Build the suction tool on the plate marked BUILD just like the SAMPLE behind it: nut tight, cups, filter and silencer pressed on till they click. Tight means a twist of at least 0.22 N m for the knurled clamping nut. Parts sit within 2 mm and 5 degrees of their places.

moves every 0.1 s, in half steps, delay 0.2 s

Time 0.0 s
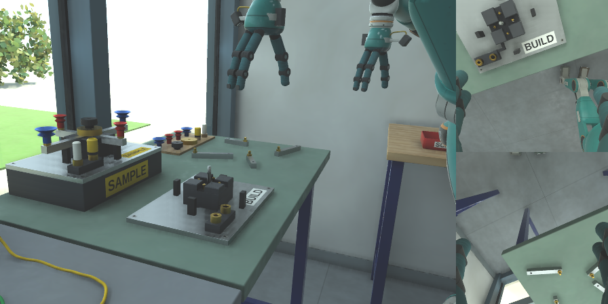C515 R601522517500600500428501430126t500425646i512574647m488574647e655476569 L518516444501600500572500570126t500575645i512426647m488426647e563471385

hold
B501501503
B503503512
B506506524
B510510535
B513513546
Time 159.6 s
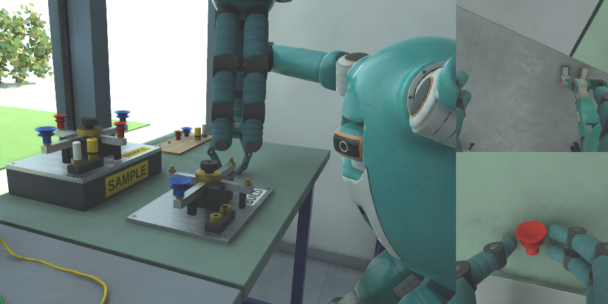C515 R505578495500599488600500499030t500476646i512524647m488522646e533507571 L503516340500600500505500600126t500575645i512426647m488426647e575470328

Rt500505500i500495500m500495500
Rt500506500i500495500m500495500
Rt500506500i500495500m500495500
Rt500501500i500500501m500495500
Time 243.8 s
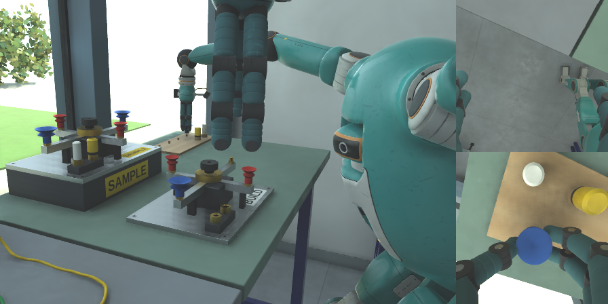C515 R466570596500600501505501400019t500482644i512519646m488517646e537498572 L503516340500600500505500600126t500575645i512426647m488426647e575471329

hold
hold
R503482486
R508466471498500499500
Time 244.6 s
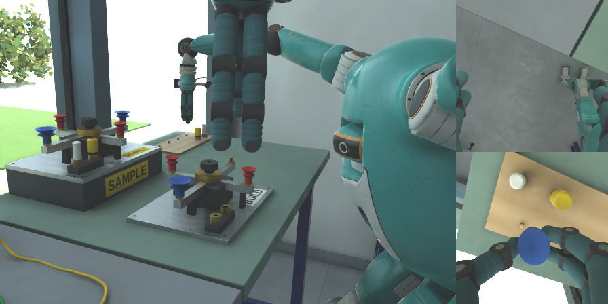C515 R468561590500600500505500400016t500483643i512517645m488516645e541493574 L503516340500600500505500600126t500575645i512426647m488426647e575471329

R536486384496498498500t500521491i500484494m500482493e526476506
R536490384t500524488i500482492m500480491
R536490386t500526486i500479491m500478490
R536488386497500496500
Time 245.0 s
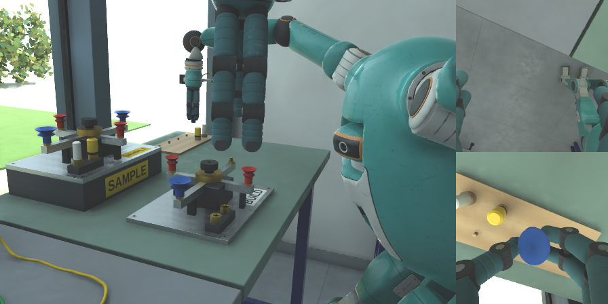C515 R475556567500600500506500400016t500483643i512517645m488516645e549486576 L503516340500600500505500600126t500575645i512426647m488426647e575471328

R536490384t500527486i500477490m500477490e489482486
R536490384496498498500e486476479
R536488384e480478477
R536488384e472476468
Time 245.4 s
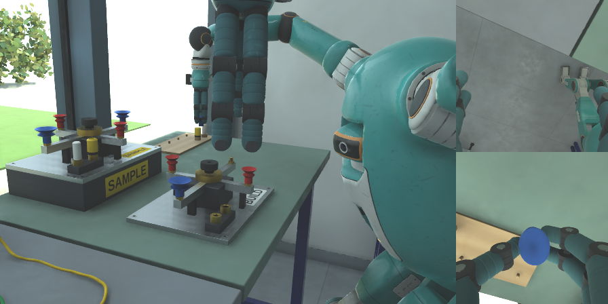C515 R483554542501600499505499400015t500484643i512516645m488516645e549483575 L503516340500600500505500600126t500575645i512426647m488426647e575471328

R536490386497500496500e469474464
R536490384e464472455
R536490384496498498500e463472450
R536488384e462472443
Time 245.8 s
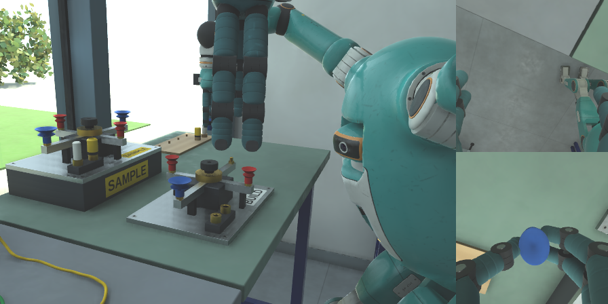C515 R491552517502600498506498400014t500484643i512516645m488515645e544477568 L503516340500600500505500600126t500575645i512426647m488426647e575471329

R536490384e459472434
R536494386496500498500e460474428
R531500399
R526508413
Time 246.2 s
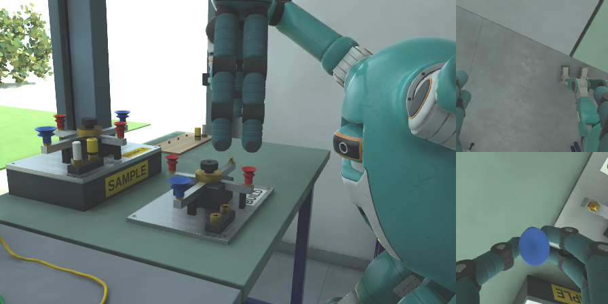C515 R499550492503600497507497400014t500484643i512516645m488515645e535471556 L503516340501600500505500600126t500575645i512426647m488426647e575471329

R518522442
R510532471
R503526490
hold
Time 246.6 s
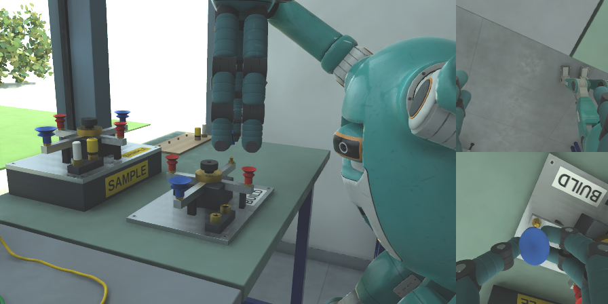C515 R505551474503600496507496400014t500485643i512516645m488515645e528468543 L503516340501600500505500600126t500575645i512426647m488426647e575471329

hold
hold
R499502502
R499506502
R499508502
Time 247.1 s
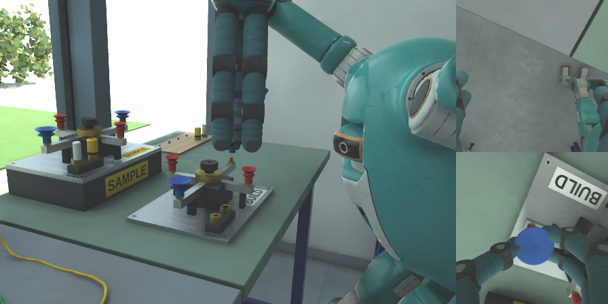C515 R505555472503600496507495400016t500483644i512517646m488516646e527470541 L503516340500600500505500600126t500575645i512426647m488426647e575471328

R500510500
R500512500e498498495
R500512500
R501510498
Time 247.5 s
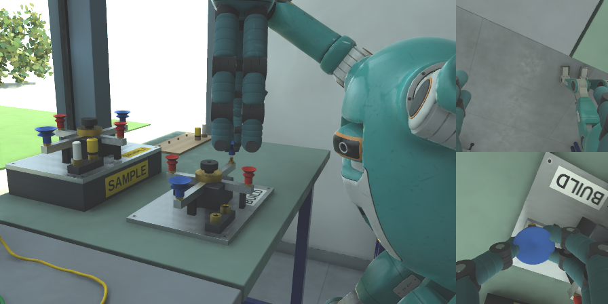C515 R505556473503600495507495400018t500483644i512518646m488517646e526470541 L503516340500600500505500600126t500575645i512426647m488426647e575471328

R500512500
R501514503
R501514503
R502510501i500473488m500474488
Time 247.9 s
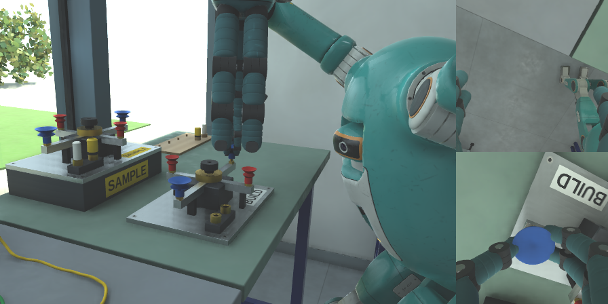C515 R505558472503600495507495400020t500482645i512519646m488517646e525470541 L503516340500600500505500600126t500575645i512426647m488426647e575471328

R500500500
hold
hold
hold
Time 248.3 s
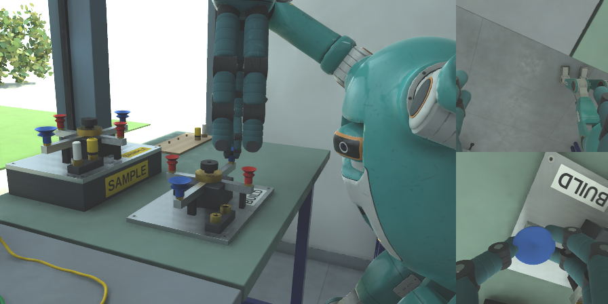C515 R505559472503600495507495400021t500481645i512520647m488518646e525471541 L503516340500600500505500600126t500575645i512426647m488426647e575471328

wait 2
R500508500
R499516502501498498500
R499522502
R501526503
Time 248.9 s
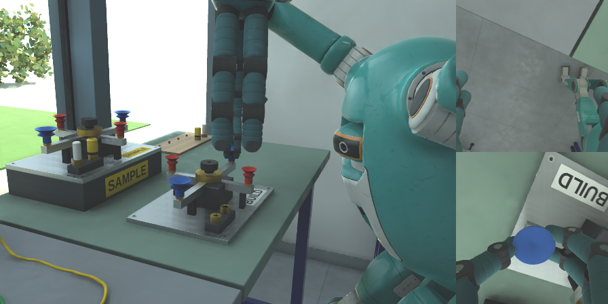C515 R505560472503600495507495400022t500480645i512520647m488518646e525471540 L503516340500600500505500600126t500575645i512426647m488426647e575471328

R501526503t500532483i500474489m500475489
hold
R501524503501500498500
hold
hold
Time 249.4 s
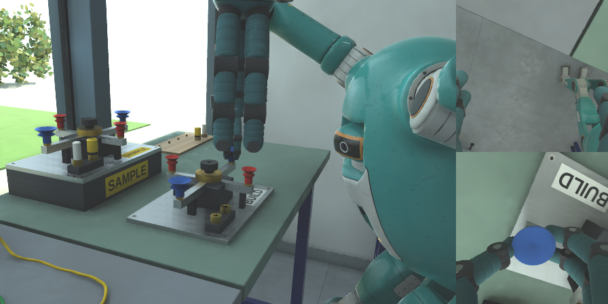C515 R505560472503600495508495400022t500480645i512521646m488517646e524472540 L503516340500600500505500600126t500575645i512426647m488426647e575471328

R501516503
R501508503
R502504501
R502498501
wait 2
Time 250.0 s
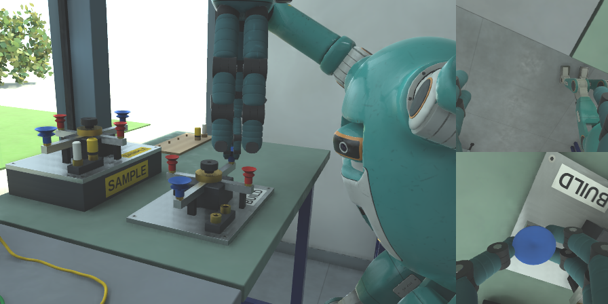C515 R505560472504600495508495400022t500480645i512521647m488518646e525472541 L503516340500600500505500600126t500575645i512426647m488426647e575471328

hold
R502498501
R502496501
hold
hold
hold
R500500500
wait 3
Rt500520491i500483494m500484494
Rt500504499i500497499m500497499
Rt500499500i500501500m500501500
Rt500498500i500502500m500502500
R502500501t500497500i500503500m500503500
Rt500494500i500505500m500507500
Rt500493500i500505499m500508500
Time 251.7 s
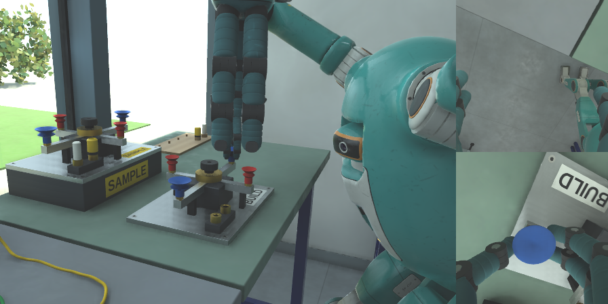C515 R505560472504600496508495400027t500478645i512523647m488520646e524472541 L503516340500600500505500600126t500575645i512426647m488426647e575471328

Rt500496500m500508500
Ri500501500m500503500
hold
R500490500t500495500i500505500m500504500
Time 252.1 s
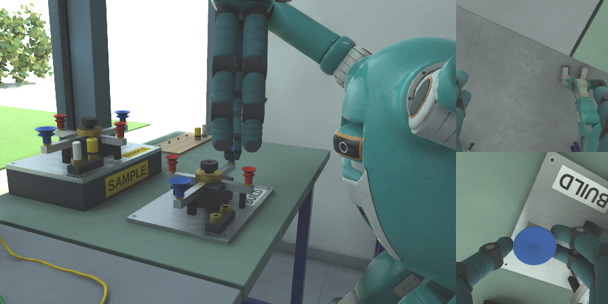C515 R505560472504600496508495400039t500471645i512528646m488527646e525472541 L503516340500600500505500600126t500575645i512426647m488426647e575471328

R499468502
R496452516t500501500i500498500m500499500
R489458548t500511499i500490499m500492499
R481472582t500504500i500495500m500495500e539502565
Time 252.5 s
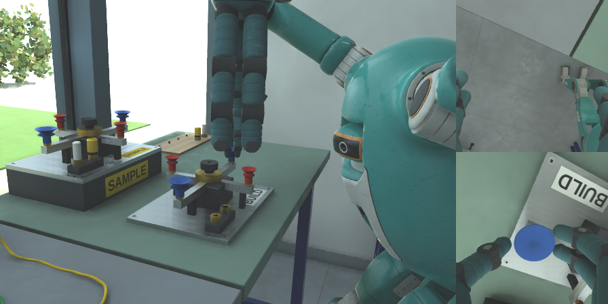C515 R505557473504600496508495400046t500468645i512531647m488531646e526471541 L503516340500600500505500600126t500575645i512426647m488426647e575471328

R473488605502500501500t500505499i500496499m500495499e547510575
R471498615t500498501i500501501m500500501e549520576
R471504620e548528574
R471504620502498501500e548526565
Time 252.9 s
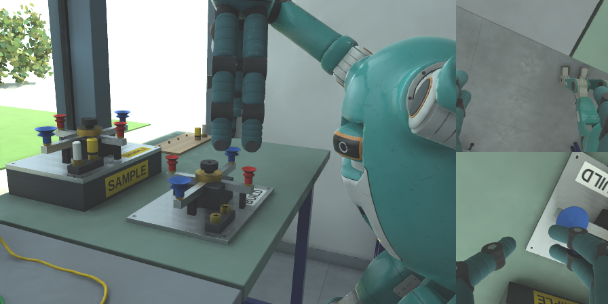C515 R501550488503600496508495400035t500474645i512525646m488526646e534471554 L503516340500600500505500600126t500575645i512426647m488426647e575471328

R471506620504498502500
R472506618504500502500
R471504620
R469504619504500502500e537518532
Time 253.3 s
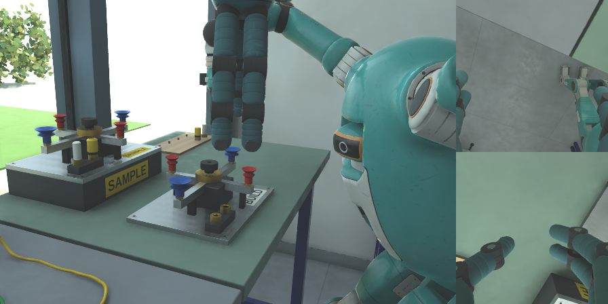C515 R495551514503600496509496400036t500473646i512526647m488526647e544477569 L503516340500600500505500600126t500575645i512426647m488426647e575471328

R469504619
R471504620
R472506618504500502500
R471506620
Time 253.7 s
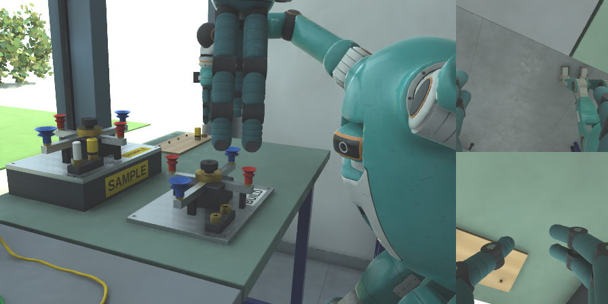C515 R488552540502600498509498400036t500473646i512526647m488526647e552482577 L503516340500600500505500600126t500575645i512426647m488426647e575471328

R469506619e502512505
R472510612e496508500
R474518599503498504500e487508498
R480528579
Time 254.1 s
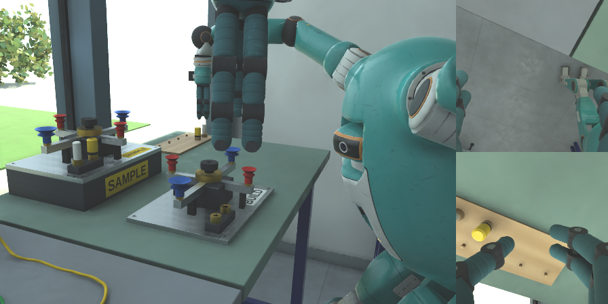C515 R482553565502600499509498400036t500473646i512526647m488526647e555486580 L503516340500600500505500600126t500575645i512426647m488426647e575471328

R486536549
R493536523
R496520507
hold
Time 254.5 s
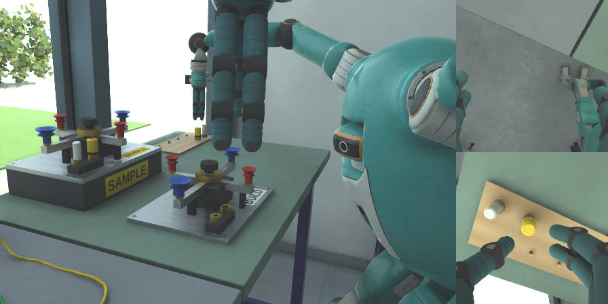C515 R478559582501600499510499400036t500473646i512526647m488526647e552489579 L503516340500600500505500600126t500575645i512426647m488426647e575470328

R501500498
hold
R500508500t500502499i500498499m500498499
R500528500t500506499i500495499m500495499
